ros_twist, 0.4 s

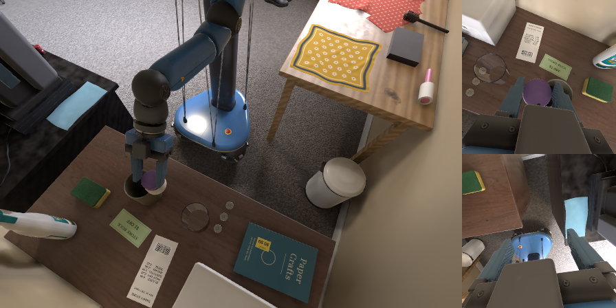R 683 -215 1144, 0 0 -100, 0 -100 0, 94. L 719 244 1043, 63 14 -77, 22 -98 1, 50. Camera 790 501 1566, -39 -18 -90, -46 89 2

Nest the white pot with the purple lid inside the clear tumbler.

right_twist: {linear: {x: 0.000, y: 0.000, z: 0.000}, angular: {x: 0.00, y: 0.00, z: 0.00}}
right_gripper: {position: 0.094}
left_twist: {linear: {x: 0.013, y: 0.056, z: -0.001}, angular: {x: 0.00, y: 0.00, z: 0.12}}
left_gripper: {position: 0.047}
